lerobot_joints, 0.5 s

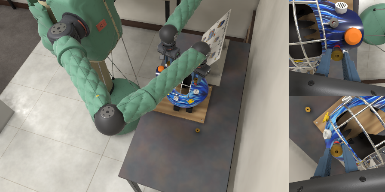R joints 95 39 -96 110 92 -86 -1, 720 -91 1013, 0 0 -100, -96 30 0, 24. L joints 96 27 -96 126 -88 84 -4, 547 -40 1014, 0 0 -100, -98 20 0, 24. Torso joints 679. Base. Camera 880 -822 2044, -30 44 -85, 90 43 -10
{"right_j1.pos": 94.6, "right_j2.pos": 38.6, "right_j3.pos": -95.6, "right_j4.pos": 110.4, "right_j5.pos": 91.8, "right_j6.pos": -86.0, "right_j7.pos": -1.2, "right_grip.pos": 22, "left_j1.pos": 96.2, "left_j2.pos": 27.3, "left_j3.pos": -96.3, "left_j4.pos": 125.6, "left_j5.pos": -88.2, "left_j6.pos": 84.0, "left_j7.pos": -4.0, "left_grip.pos": 22, "t1.pos": 678.9, "forward.pos": 0.0, "left.pos": 0.0, "turn_left.pos": 0.0}

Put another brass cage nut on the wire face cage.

{"right_j1.pos": 95.8, "right_j2.pos": 38.6, "right_j3.pos": -96.8, "right_j4.pos": 110.5, "right_j5.pos": 92.7, "right_j6.pos": -85.3, "right_j7.pos": 61.6, "right_grip.pos": 0, "left_j1.pos": 96.1, "left_j2.pos": 27.4, "left_j3.pos": -96.0, "left_j4.pos": 125.4, "left_j5.pos": -87.9, "left_j6.pos": 84.3, "left_j7.pos": -65.2, "left_grip.pos": 0, "t1.pos": 674.4, "forward.pos": -0.1, "left.pos": 0.0, "turn_left.pos": 0.0}
